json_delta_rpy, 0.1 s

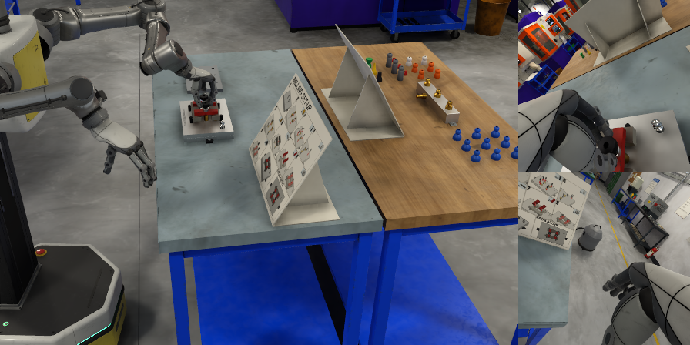R 503 -448 212, 0 1 -100, 94 -34 0, 104, tips 9 -10 133, 25 112 135, 6 113 135, -11 113 131. L 626 182 96, 3 2 -100, -76 -65 -4, 21, tips 15 -31 134, 26 -69 136, 7 -68 136, -11 -46 60. Base. Camera 843 -1717 1035, -1 84 -54, 100 2 0

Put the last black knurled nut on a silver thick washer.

{"right": {"position": {"x": 0.1, "y": -0.3, "z": -0.2}}, "left": {"position": {"x": 0.4, "y": -0.4, "z": -0.2}, "rotation": {"roll": 0.0, "pitch": -0.1, "yaw": -9.0}, "grip": 0.06, "thumb": {"thumb_x": 0.0, "thumb_y": -5.7, "thumb_z": -2.0}, "index": {"index_x": -0.6, "index_y": 3.5, "index_z": -1.8}, "middle": {"middle_x": 0.2, "middle_y": 2.5, "middle_z": -0.9}}}
